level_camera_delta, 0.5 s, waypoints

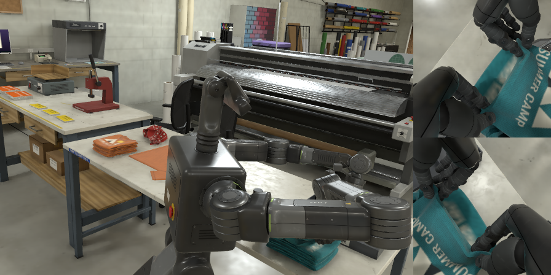R 408 654 1050, -36 83 42, 88 45 -14, 0, tips 7 36 124, 21 48 125, 4 55 127, -13 47 122, -27 49 110. L 482 655 1143, -44 83 33, -20 -45 87, 0, tips 20 -39 124, 21 -55 127, 3 -51 125, -13 -47 121, -28 -49 109. Base. Camera 778, 2 31 95, 100 -6 0

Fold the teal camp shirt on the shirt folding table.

R500501500500500500499t512532487i498485493m501489494r500501500l500500500 L501501500t498472486i499522490m501507497r500500500l500500500 B500500500
